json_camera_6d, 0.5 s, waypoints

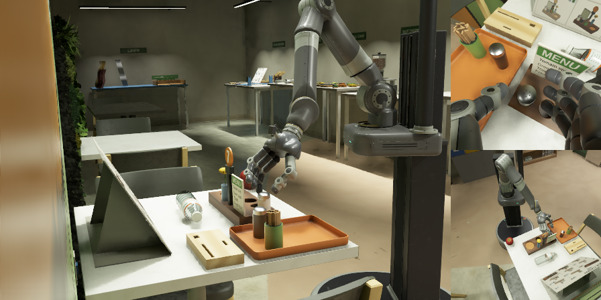R 121 102 1431, -46 83 -32, -70 -12 71, 58, tips 0 -41 175, 30 39 178, 0 40 178, -30 39 178. Base. Camera 1214, -3 -98 -18
{"arm": {"position": [0.121, 0.102, 1.431], "rotation": [-0.547, -0.553, -0.628, -0.697, -0.115, 0.708], "gripper": 0.058, "thumb": [0.000, -0.041, 0.175], "index": [0.030, 0.039, 0.178], "middle": [0.000, 0.040, 0.178], "ring": [-0.030, 0.039, 0.178]}, "base": [0.000, 0.000, 0.000]}

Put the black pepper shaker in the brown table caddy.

{"arm": {"position": [0.121, 0.088, 1.339], "rotation": [-0.568, -0.557, -0.607, -0.670, -0.116, 0.733], "gripper": 0.059, "thumb": [0.000, -0.042, 0.175], "index": [0.030, 0.039, 0.178], "middle": [0.000, 0.040, 0.178], "ring": [-0.030, 0.039, 0.178]}, "base": [0.000, 0.000, 0.000]}
